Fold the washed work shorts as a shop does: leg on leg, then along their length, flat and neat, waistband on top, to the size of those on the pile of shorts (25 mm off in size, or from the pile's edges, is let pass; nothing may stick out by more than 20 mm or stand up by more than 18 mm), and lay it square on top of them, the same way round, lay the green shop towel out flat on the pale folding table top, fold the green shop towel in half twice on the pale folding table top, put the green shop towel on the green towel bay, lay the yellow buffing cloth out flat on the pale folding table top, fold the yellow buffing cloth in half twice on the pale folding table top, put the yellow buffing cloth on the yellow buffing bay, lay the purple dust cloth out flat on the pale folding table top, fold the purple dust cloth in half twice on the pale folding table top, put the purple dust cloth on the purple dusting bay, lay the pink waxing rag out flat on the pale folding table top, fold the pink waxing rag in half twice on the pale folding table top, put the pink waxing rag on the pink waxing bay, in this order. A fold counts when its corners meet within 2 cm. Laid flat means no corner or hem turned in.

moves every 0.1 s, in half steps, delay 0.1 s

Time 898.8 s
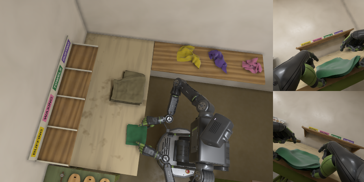C569 R523905324425558470437423510044t515506624i515588626m507544574r490540566l479539559e598869403 L518906291437559550564576491045t515494624i515413625m506456574r490460566l479461560e579887190

hold
L502498500
hold
hold
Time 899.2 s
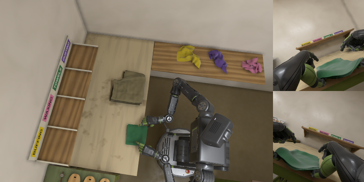C569 R523905324425558470437423510044t515506624i515588626m507544574r490540566l479539559e597868403 L518905291437559550564576491045t515494624i515413625m506456574r490460566l479461560e578887190

R500498498 L504498498
R500496498 L506496499
L508496501
R500496498 L510496501
R500494498 L510496501500502502500
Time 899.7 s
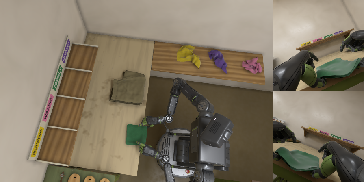C569 R522904324425558470437423510044t515506624i515588626m507544574r490540566l479539559e597868403 L519905291437559550564576491045t515494624i515413625m506456574r490460566l479461560e579887190

R500492498500498498500 L510496499
L508496499
R500496500 L506496499
L504496500
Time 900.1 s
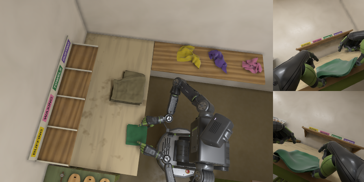C569 R522904323425559469436424509044t515506624i515588626m507544574r490540566l479539559e597867403 L520904291437558551564577491045t515494624i515413625m506456574r490460566l479461560e579887189

hold
R502498500
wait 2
L500498500
L496498500
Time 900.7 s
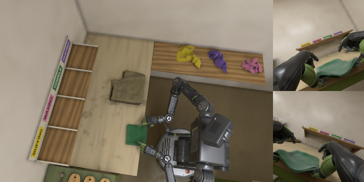C569 R522903323425559469436424509044t515506624i515588626m507544574r490540566l479539559e597867403 L521904292437558551563577491045t515494624i515413625m506456574r490460566l479461560e579887189

L494498499498500500500
L492500499
L490500501
L488500499500498500500
